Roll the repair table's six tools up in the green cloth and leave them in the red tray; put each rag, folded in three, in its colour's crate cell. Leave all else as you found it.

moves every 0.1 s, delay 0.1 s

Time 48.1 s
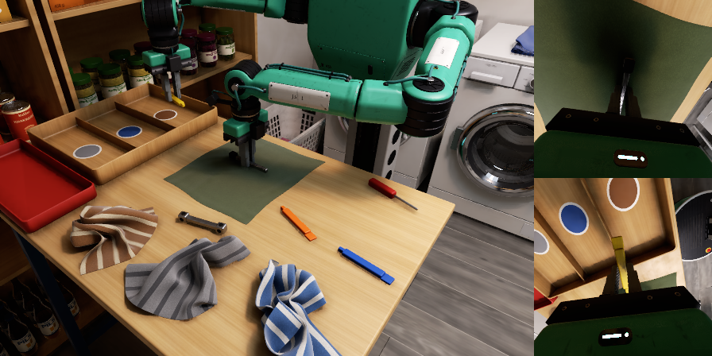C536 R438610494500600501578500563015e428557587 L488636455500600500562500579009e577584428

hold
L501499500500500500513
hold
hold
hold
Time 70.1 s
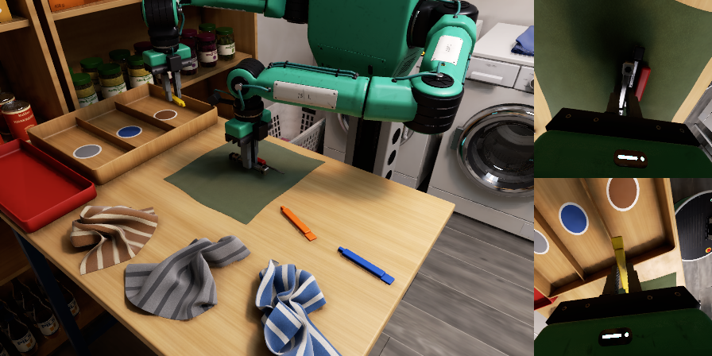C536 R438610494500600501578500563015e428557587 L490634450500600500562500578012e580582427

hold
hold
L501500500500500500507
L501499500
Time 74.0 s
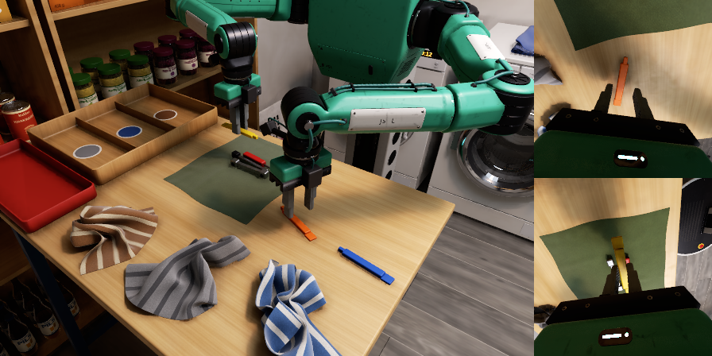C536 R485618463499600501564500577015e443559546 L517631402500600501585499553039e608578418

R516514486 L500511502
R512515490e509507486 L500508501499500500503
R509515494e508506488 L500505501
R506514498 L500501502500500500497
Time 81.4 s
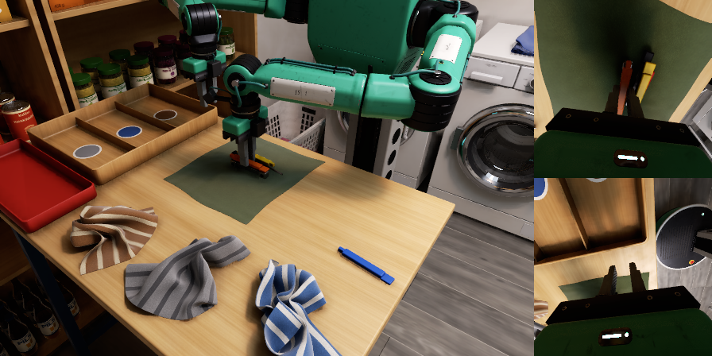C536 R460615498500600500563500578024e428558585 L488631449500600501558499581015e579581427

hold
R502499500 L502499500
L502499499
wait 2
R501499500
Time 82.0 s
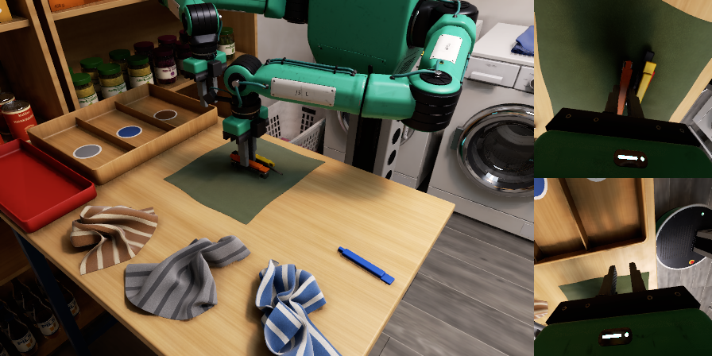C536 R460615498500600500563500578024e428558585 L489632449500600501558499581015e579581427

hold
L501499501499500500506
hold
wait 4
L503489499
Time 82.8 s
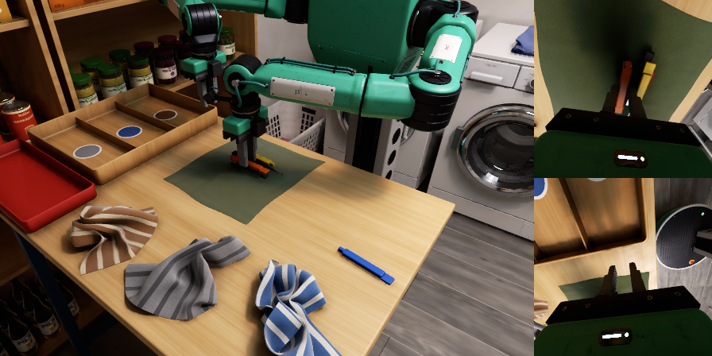C536 R460615498500600500563500578024e428558585 L489631449500600500558500581021e579580427

L504480498
L504478497
L505481496
L508489492
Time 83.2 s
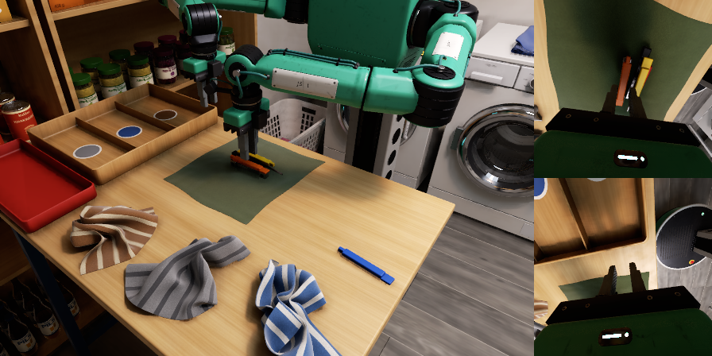C536 R460615498500600500563500578024e428558585 L490625448500600500558500581021e580578426

L511497489500500500504e511497495
L515499484500501500500e516497493
L518499480
L520499475500502500500
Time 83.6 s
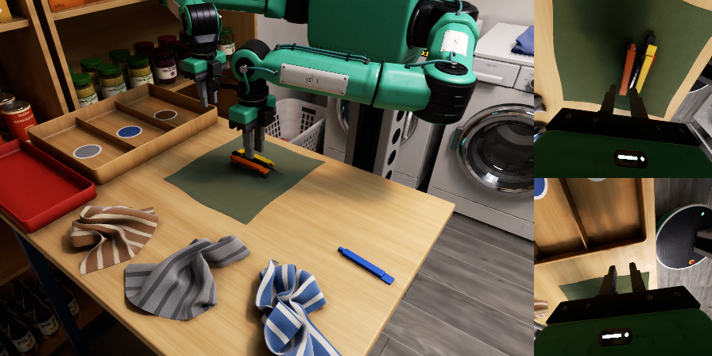C536 R460615498500600500563500578024e428558585 L494622443500600500559500581025e585575424

L521499471
L524500468500502500500
L527500466500502500503
L528500464500502500500e528498493
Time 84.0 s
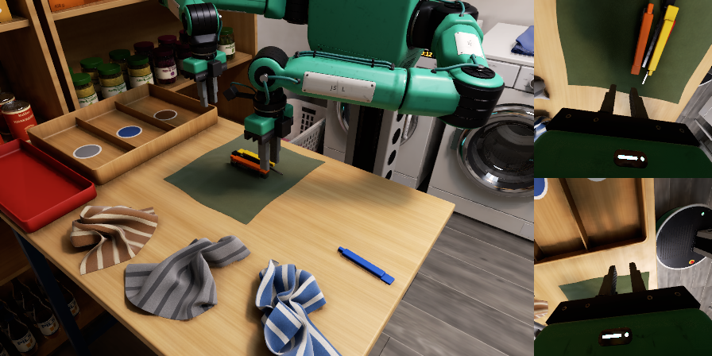C536 R460615498500600500563500578024e428559585 L503623431500600500561500579025e596576421

L528501461500503500500
L529501459500503500500
L530501459500502500505
L529500460500502500500
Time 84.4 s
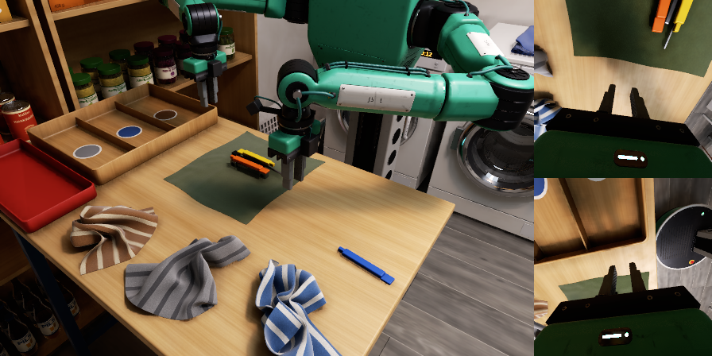C536 R461615498500600500563500578024e428558585 L516623414500600500564500577028e609576418

L529499461500502500500
L528498463499502500500e520498499
L527498464499502500500e516496499
L525500467500502500500e514499500
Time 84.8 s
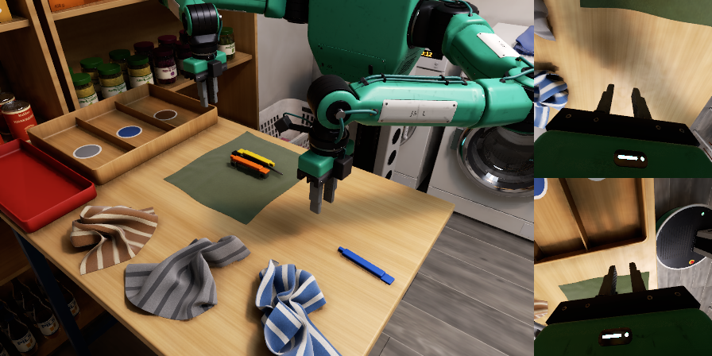C536 R461615497500600500563500578024e428558585 L529623396500600500566500575033e620576417

L523501470500502500505e511500500
L520500474
L518501478
L515504481499500500497
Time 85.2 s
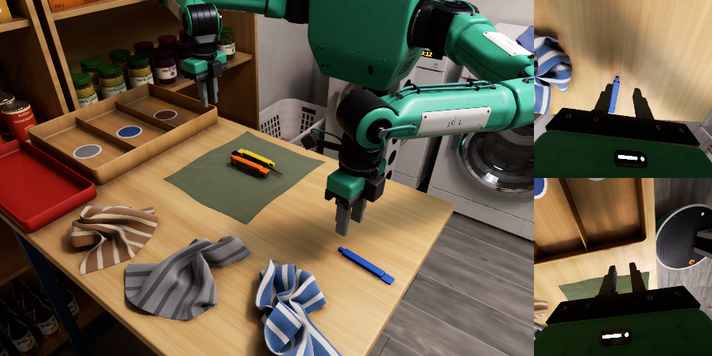C536 R461615497500600500563500578024e428558585 L539624383500600501568500573038e626575417

L513510483
L510514487500500500500
L507516491
L503517496
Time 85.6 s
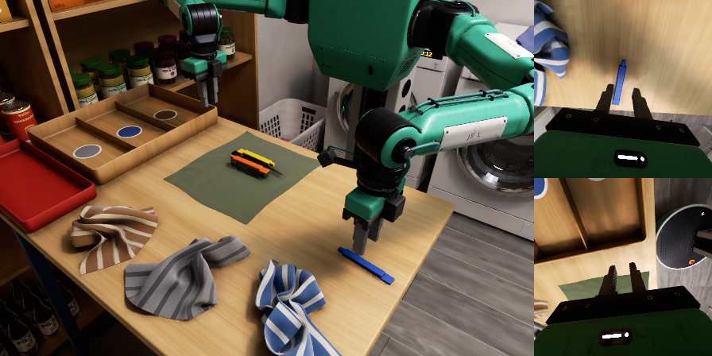C536 R461615497500600500563500578024e428558585 L545628375500600501568500573035e628577417

L500516500499500500497
L500513501499500500507
L501511501500500500500
hold
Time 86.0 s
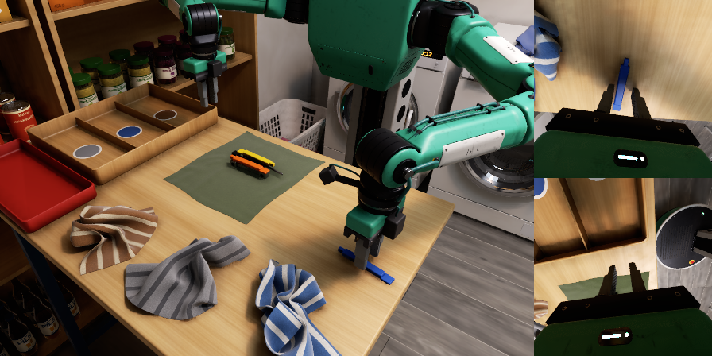C536 R461615497500600500563500578024e428558585 L546636374500600500568500573032e628580418

L500501501
hold
hold
L500498501
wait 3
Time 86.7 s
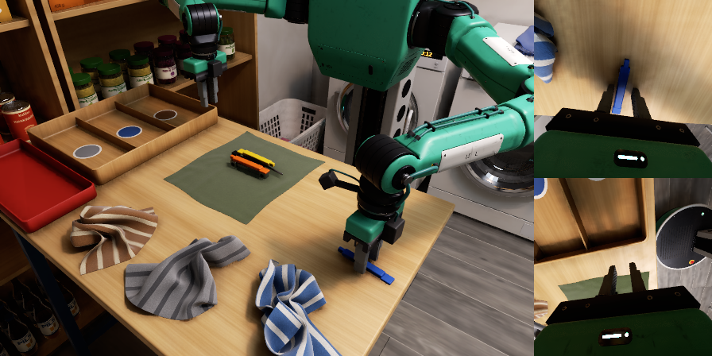C536 R461615497500600500563500578024e428558585 L546637373500600500568500573032e628581418

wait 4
L500499501500500500497
hold
L500499502500500500497
hold
L500498501500500500497
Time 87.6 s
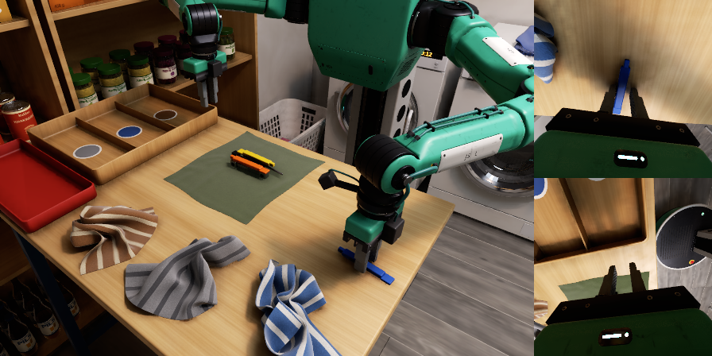C536 R461615497500600500563500578024e428558585 L546637374500600500568500573026e628581418

hold
L500499501500500500497
hold
L501499501500500500497
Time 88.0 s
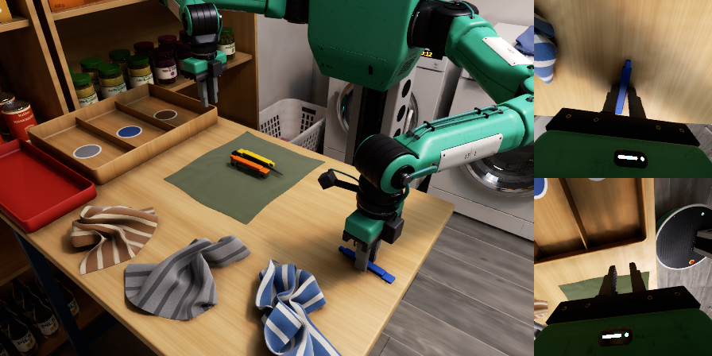C536 R461615497500600500563500578024e428558585 L545637374500600501568500573020e628581418

hold
L500499501499500500497
hold
L500499501500500500497
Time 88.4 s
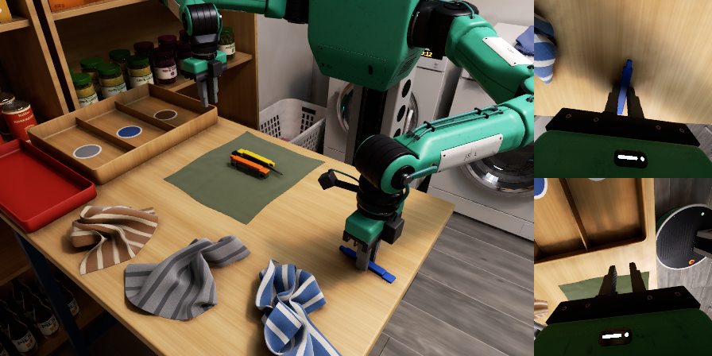C536 R461615497500600500563500578024e428558585 L546637374500600500568500573016e628581418

hold
L501499501500500500497
L501499501500500500497
hold
L500499501500500500497
hold
L500494502
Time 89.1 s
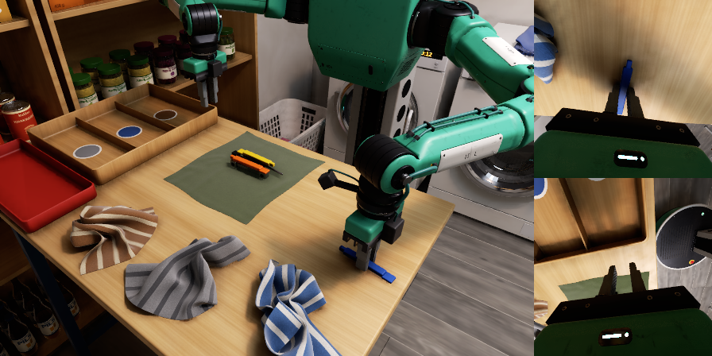C536 R461615497500600500563500578024e428558585 L546637374500600500568500573015e628581418

L499485503
L497478504e495490499
L496475506e495487499
L494479507
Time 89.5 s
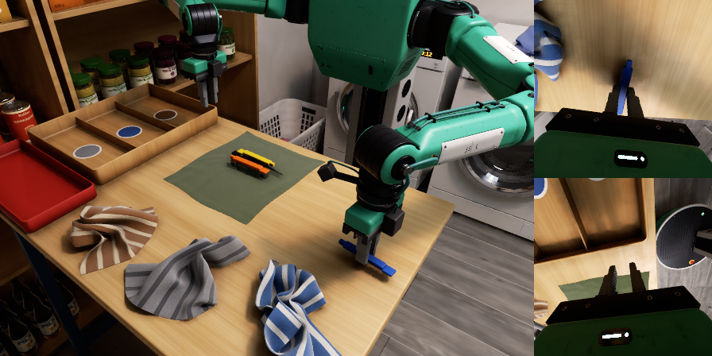C536 R461615497500600500563500578024e428558585 L545632374500600500568500573015e628578418

L493486507
L491490511
L489494516
L487496521500499500500
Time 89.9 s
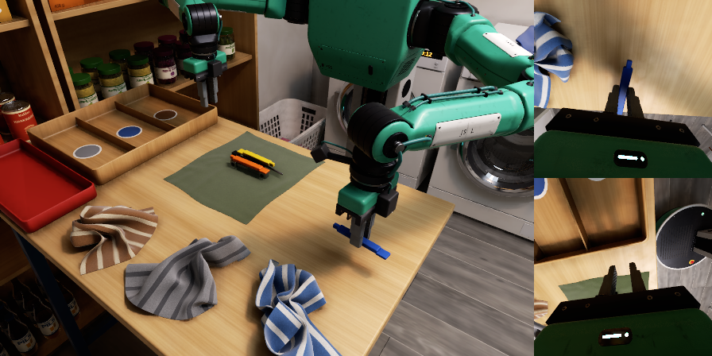C536 R461615497500600500563500578024e428558585 L541625377500600500568500573015e626575417

L484496526
L481496530500499500500
L480496533500498500500
L479495536500498500500e483497500
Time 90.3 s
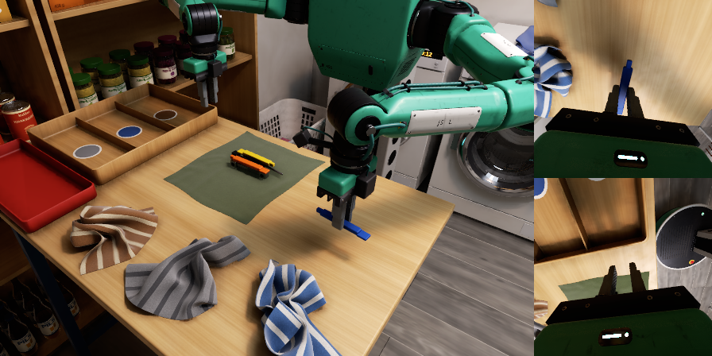C536 R461615497500600500563500578024e428558585 L534624388500600500567500574015e623576417

L477494539500498500500
L477495541
L477496543500498500500
L477497543
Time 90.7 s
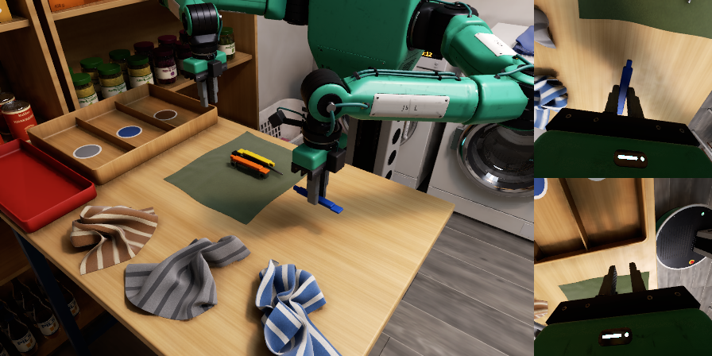C536 R461615497500600500563500578024e428559585 L524622404500600500565500576015e616575417

L476497542501498501500
L475498542e472499505
L476498542500499500500
L477498541500498500500
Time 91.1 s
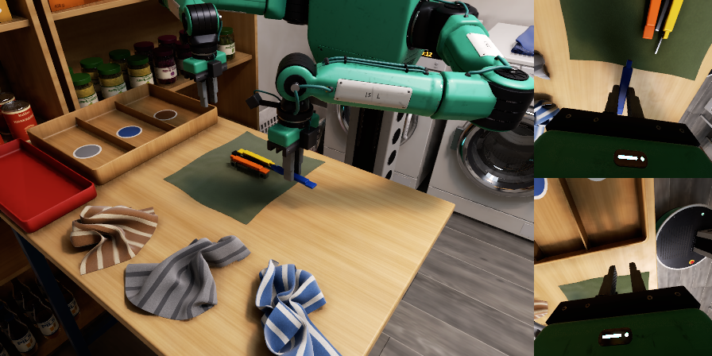C536 R460615497500600500563500578024e428558585 L512622423500600500563500578015e605575419

R501500501 L478500538
L479498533500499500500
L482499530
L484499526e477499508
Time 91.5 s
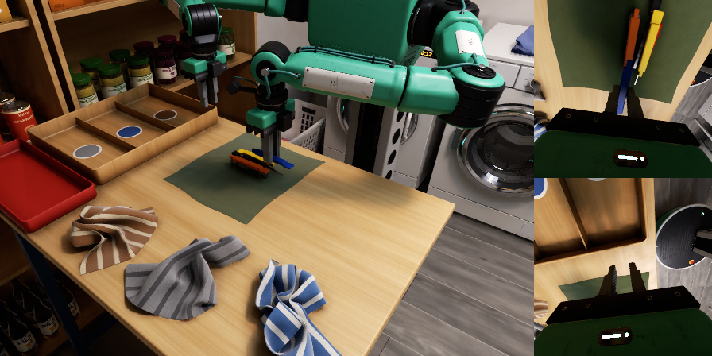C536 R461615498500600500563500578024e428558585 L502621439500600500561500579015e593576421

L485500522e481498507
L486502518
L487507517
L490510514
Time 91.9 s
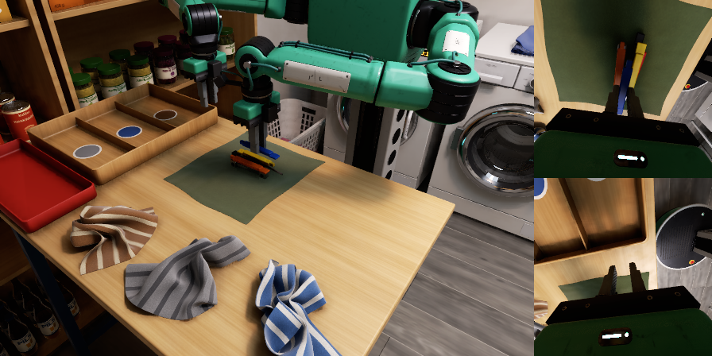C536 R460615498500600500563500578024e428558585 L494622449501600500561500579015e584575425

L495511508
L499510503
L501508501
L501506500
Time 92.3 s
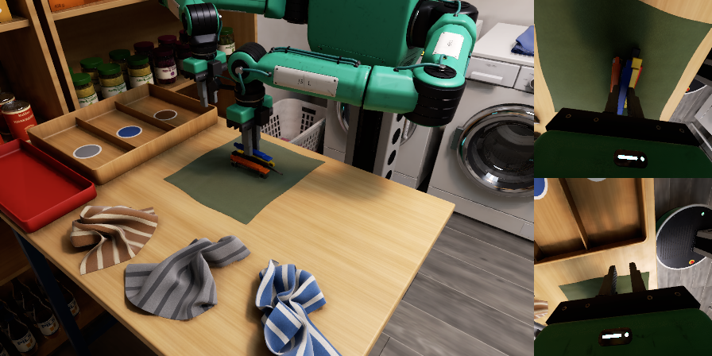C536 R460615498500600500563500578024e428558585 L491627453500600500561500579015e580578426

hold
hold
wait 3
L502499500
hold
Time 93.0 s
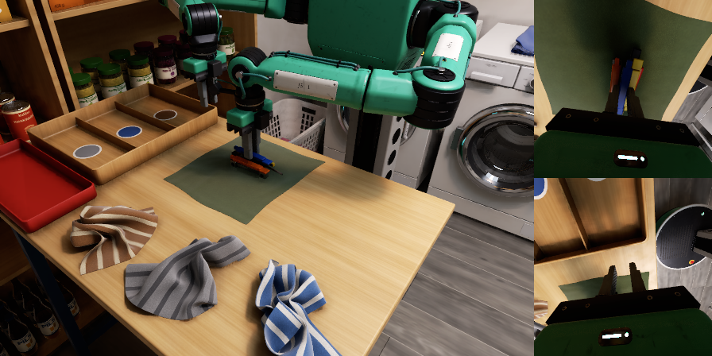C536 R461615498500600500563500578024e428558585 L491629453500600500561500579015e580579426

hold
hold
L502501501
L502502502
hold
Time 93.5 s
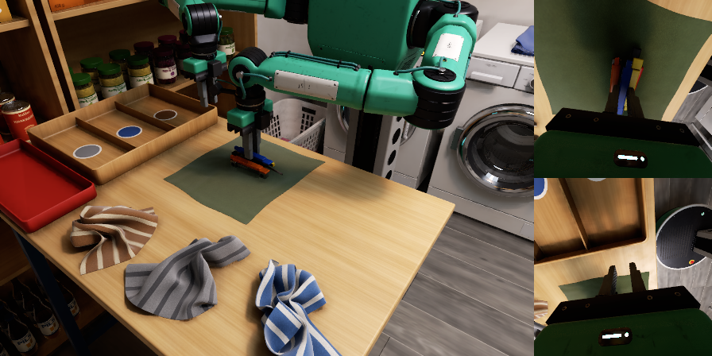C536 R460615498500600500563500578024e428558585 L491629453500600500561500579015e580579426

hold
hold
L501499500500499500508
hold
hold
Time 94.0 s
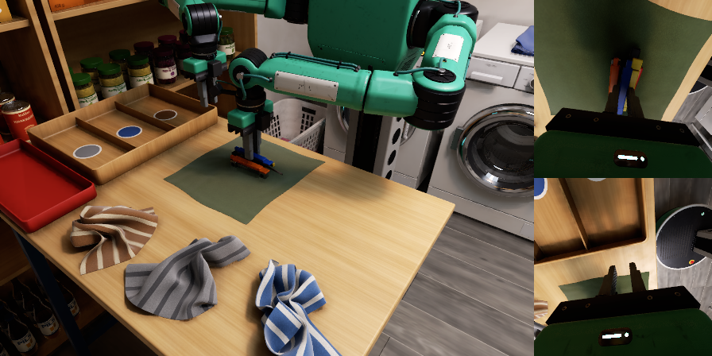C536 R460615498500600500563500578024e428558585 L491629453500600500561500579023e580579426

L502499501
hold
hold
hold
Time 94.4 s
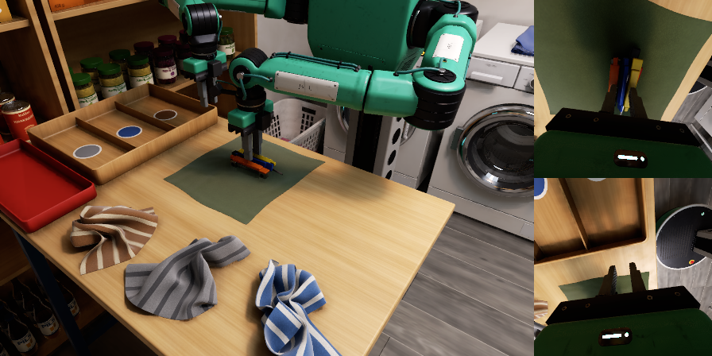C536 R461615498500600500563500578024e428558585 L492629453500600500560500580023e580579426

R502499500500497500500 L502489499500499501500
R504500500500494500500 L503479498500497501500
R505500501500493500500 L504477498500496500500
R505500501500492500504 L505480498500495500500
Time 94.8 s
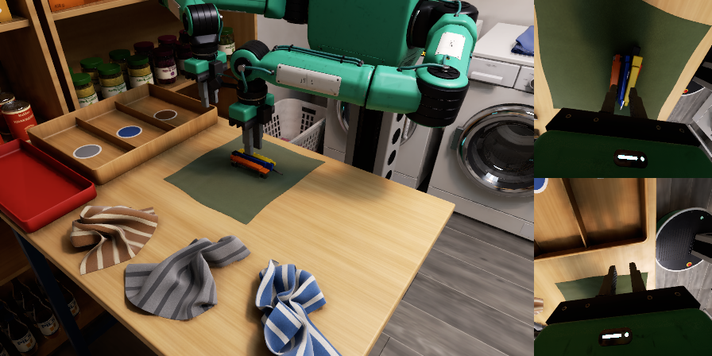C536 R461616498500600500558500581024e428559584 L492624452500600500558500581023e581578426

R505500501500491500500 L505488499500494500500
R506499500500490500500 L505496499500494500500
R506499500500489500500 L506499499500492500500
R507499501500489500500 L508499499500490500504e504497498
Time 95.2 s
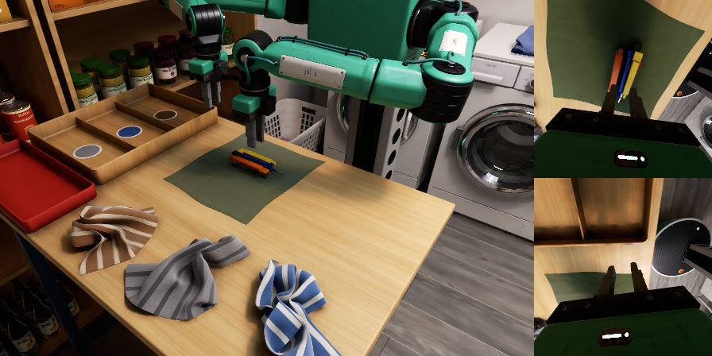C536 R463616498500600500546500589028e428559584 L494620452500600500550500586023e583575425

R507499501500488500500 L509499499500490500500
R507499501500488500500 L510499500500489500500
R507500501500487500500 L511500501500487500500
R507500501500487500500 L512499501500486500500
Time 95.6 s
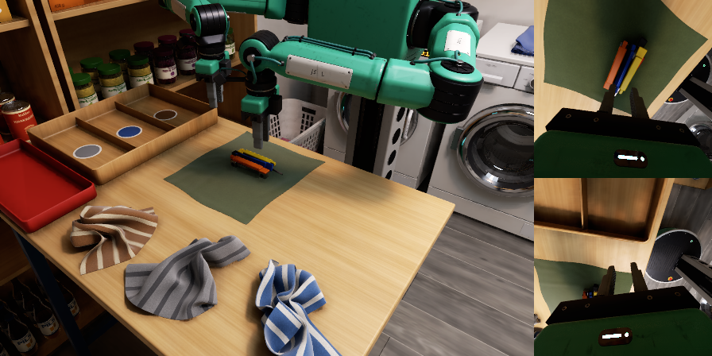C536 R466616498500600500529500596028e429560583 L498620452500600500535500594027e586575424

R507500501500487500500 L513499501500486500500
R508500502500486500505e501498496 L513499502500485500500
R509500502500486500500 L513499503500484500500
R508499501500486500500 L514499503501484500504
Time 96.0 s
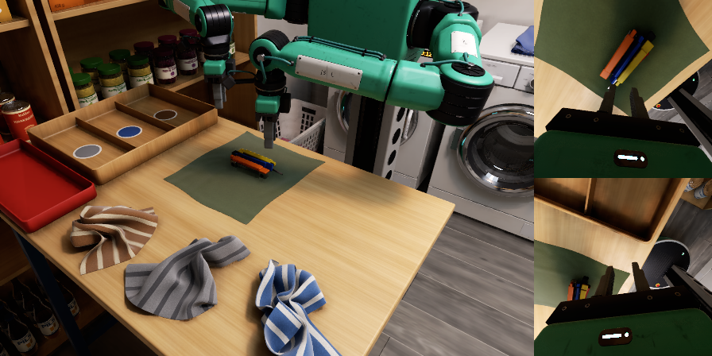C536 R469616498500600500508500600033e429560582 L503620452500600500513500599027e590575422

R507500501500486500500 L515500503501484500500
R508500501500486500500 L515500502500483500500
R509500501500486500500 L515500503500483500500
R509501500500486500500 L515500504500483500500
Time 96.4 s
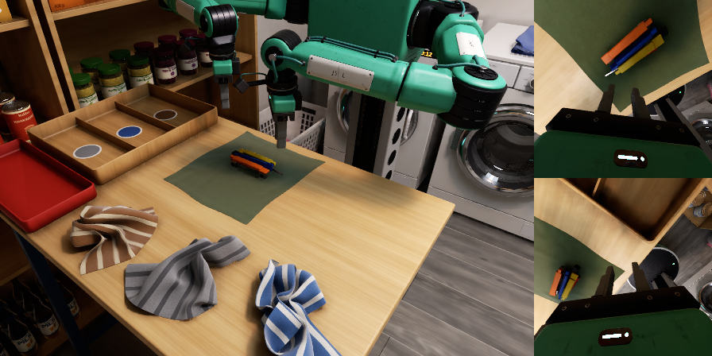C536 R472616499500600500486500599033e429560581 L509620453499600500487500599031e595576421

R508501500500486500500 L515501504500483499500
R508500500500487500500 L515501503500483499500
R508500500500487500500 L515500504500484500500e512500497
R508500500500487500504 L515499505500484500505e512499497
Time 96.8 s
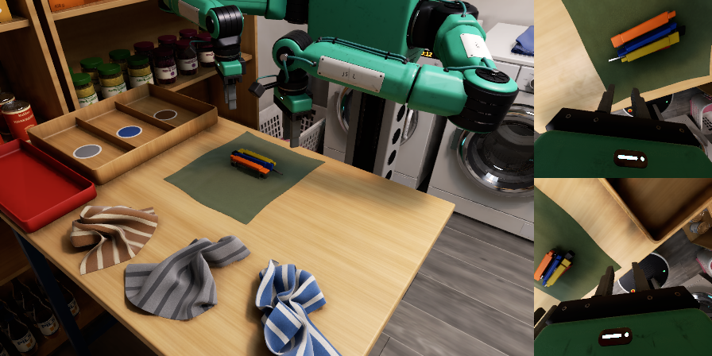C536 R475617499500600500466500594033e429561579 L515621455500600500461500592031e600577420

R508501500500488500500 L515499505500484500500e510500498
R509501500500489500500 L514500505500484500500e509502498
R508501499500489500500 L512501504501485500500e510503498
R508501499500489500500 L512501504501486500500e508503499
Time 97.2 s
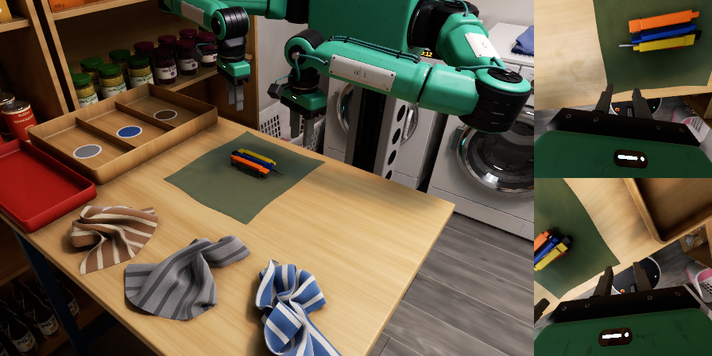C536 R478618498500600500449500586037e429561577 L521621457500600500440500580036e605577419

R508501498500490500500 L511500504500487500500e507501499
R508502499500491500503 L511501504500488500500e507502499
R507501499499492500500 L510500504500489500500e506500499
R507501498500493500496 L509501504500490500500
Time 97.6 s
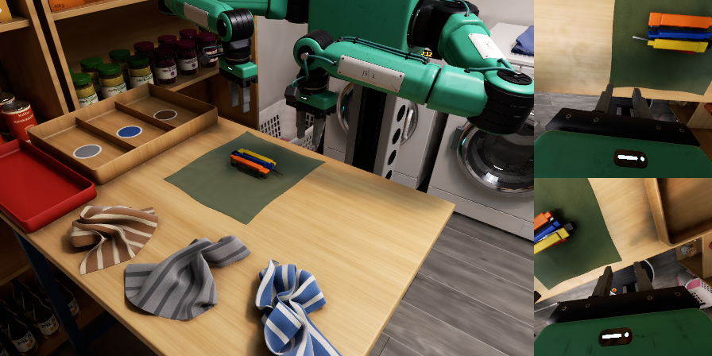C536 R482619497500600500437500577040e430561575 L526622458500600500425499567036e609577418

R508502497500494500500 L507501504500491500500
R508503497500495500500 L506501503500492500500
R508504497500496500500 L505501503500494500500
R508506496500497500500 L504502503500495500500
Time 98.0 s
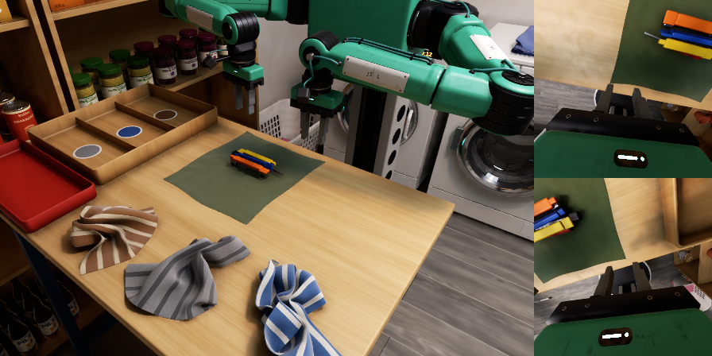C536 R485620496500600500430500571036e431562572 L529622460499600500417499556036e611578418

R508514494500498500500e503504488 L502508503500496500500
R509521493500498500500 L500515504
R509522494 L499519504500498500500
R508519495499499501500 L499518502
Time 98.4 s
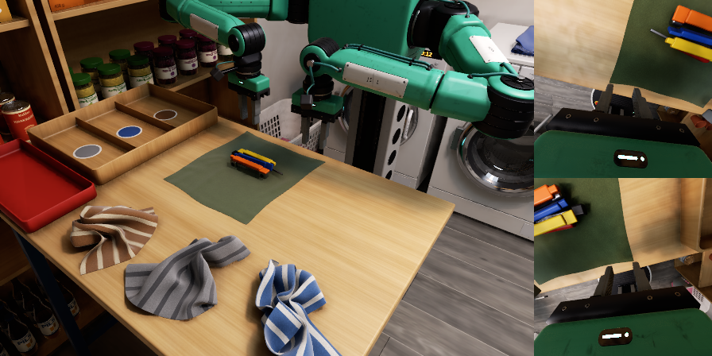C536 R489627493500600501427500569036e432564567 L529627461500600500414500552036e611580418

R505510497 L500510502
R502502500
hold
hold
